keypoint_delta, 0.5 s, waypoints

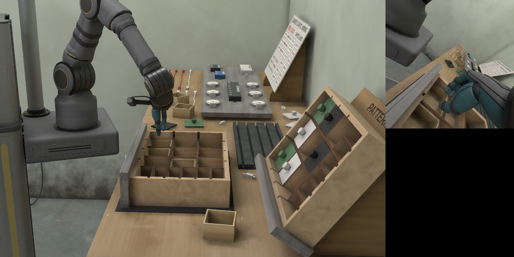R -92 488 1432, -2 99 12, 7 -11 99, 20, tips 12 23 104, 18 56 105, 3 55 105. Base. Camera 593, 0 32 95, 100 -1 0

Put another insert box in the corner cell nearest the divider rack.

R522497699500500492508500500t500499500i500501500m500500500
